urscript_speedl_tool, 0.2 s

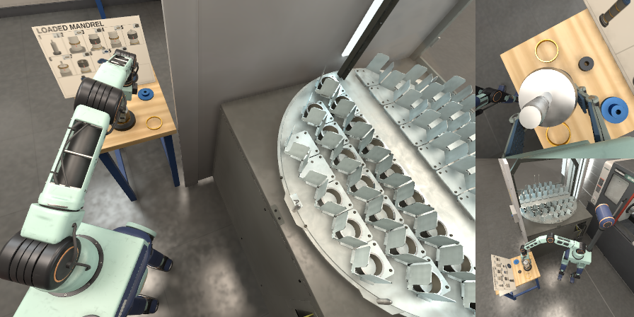R -382 949 708, -27 96 -4, -20 -1 98, 77. Base. Camera 1032, 12 88 47, 99 -14 0

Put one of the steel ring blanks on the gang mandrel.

speedl(in_tool([-0.007, 0.000, 0.023, 0.00, 0.00, 0.00]), a=5)
rq_move(133)
set_base([0.000, 0.000, 0.00])
